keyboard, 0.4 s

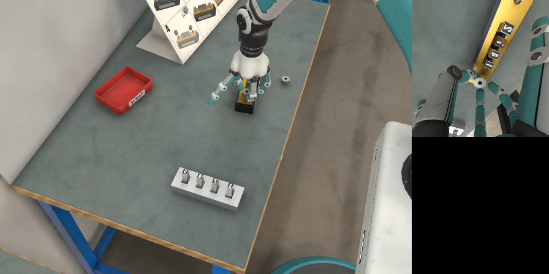R 117 859 823, 0 100 -1, 71 -1 -70, 32, tips 0 -24 147, 113 -36 129, 14 19 147, -14 19 147, -113 -37 129. Base. Camera 1783, 0 80 61, 100 0 0

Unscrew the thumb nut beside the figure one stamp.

> x6 thumb 0 3 0 middle -2 -2 0 ring 2 -2 0
